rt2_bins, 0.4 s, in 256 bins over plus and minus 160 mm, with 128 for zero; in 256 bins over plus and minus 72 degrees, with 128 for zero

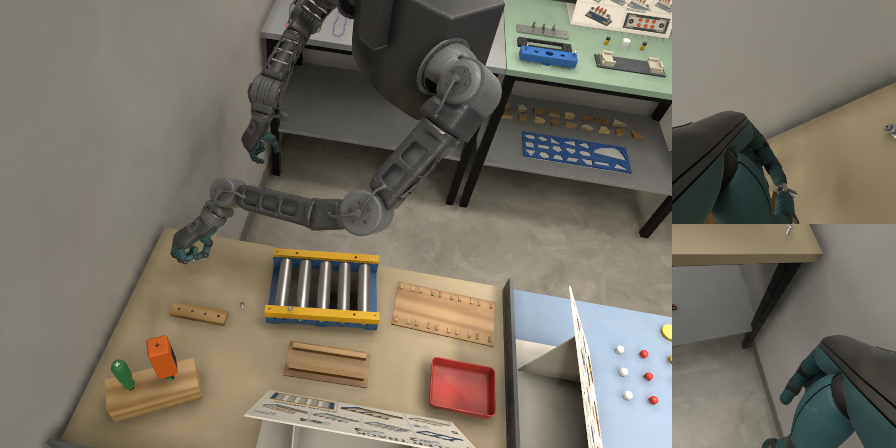R 270 -232 84, -43 0 -90, 90 -1 -43, 23, tips 15 20 124, 15 73 126, 6 43 74, -10 40 66. L 605 19 65, 15 26 -96, -98 15 -11, 1, tips 17 -34 107, 19 -56 108, 7 -44 71, -10 -40 63. Base. Camera 738 851 1211, -36 -52 -78, -86 50 6

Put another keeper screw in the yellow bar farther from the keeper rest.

0 128 128 128 128 128 128 193 128 128 128 128 128 128 128 128 128 128 128 128 56 158 140 128 128 128 255 128 128 128 128 128 128 128 128 128 128 128 128 128 128 128
